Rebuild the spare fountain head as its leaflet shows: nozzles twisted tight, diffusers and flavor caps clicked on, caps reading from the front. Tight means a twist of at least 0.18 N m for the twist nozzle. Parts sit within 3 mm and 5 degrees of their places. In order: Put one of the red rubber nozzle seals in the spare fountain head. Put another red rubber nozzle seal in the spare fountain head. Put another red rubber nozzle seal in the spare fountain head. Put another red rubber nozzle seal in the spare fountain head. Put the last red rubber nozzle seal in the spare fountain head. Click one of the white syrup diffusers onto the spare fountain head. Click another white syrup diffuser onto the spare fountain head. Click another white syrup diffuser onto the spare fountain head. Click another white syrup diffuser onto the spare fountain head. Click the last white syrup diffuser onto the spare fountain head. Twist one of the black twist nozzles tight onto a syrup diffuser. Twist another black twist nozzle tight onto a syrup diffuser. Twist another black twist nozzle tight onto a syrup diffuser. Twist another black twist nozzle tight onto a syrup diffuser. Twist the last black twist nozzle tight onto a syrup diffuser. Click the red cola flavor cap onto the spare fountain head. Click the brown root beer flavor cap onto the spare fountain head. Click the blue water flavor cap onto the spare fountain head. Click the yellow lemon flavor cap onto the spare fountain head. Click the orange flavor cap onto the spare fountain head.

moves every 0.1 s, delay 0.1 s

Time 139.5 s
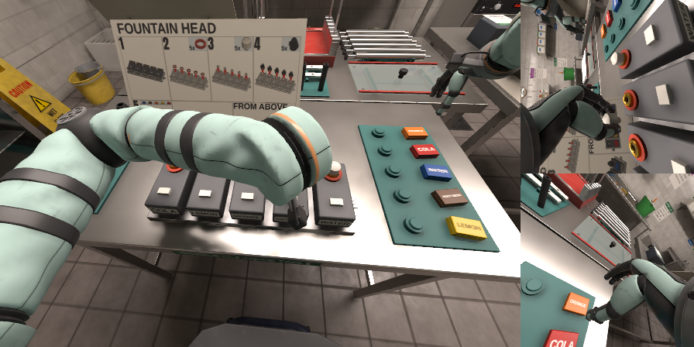C554 R604572354500600500534500594059t513503605i518575605m504575605e619530260 L511573313460580544426500433018t512477605i518446605m503445605e442549302 E505537

L516503498
L508504498
L502503498t501491498i499505498m501504499
L500502498t501493498m501503499
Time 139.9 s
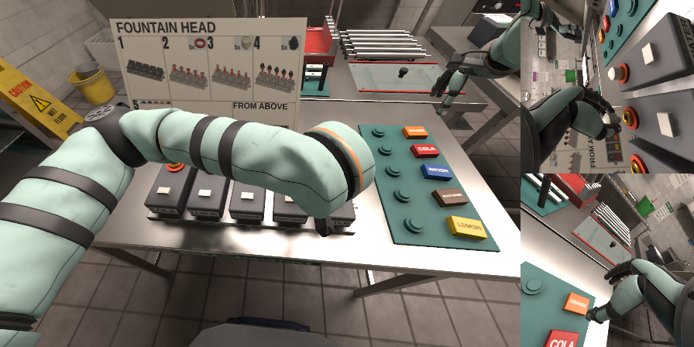C554 R604572354500600500534500594059t513503605i518575605m504575605e619530260 L516575312460580545426500433018t513477605i518446605m503445605e448550302 E505537

hold
L499499499
Lt501492498i500504499
hold
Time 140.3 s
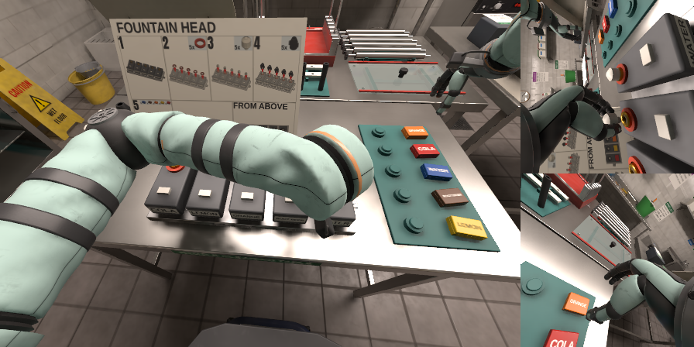C554 R604572354500600500534500594059t513503605i518575605m504575605e619530260 L516575312460580545426500433019t513477604i518446605m504445605e448550302 E505537

hold
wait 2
L498498498
hold
hold
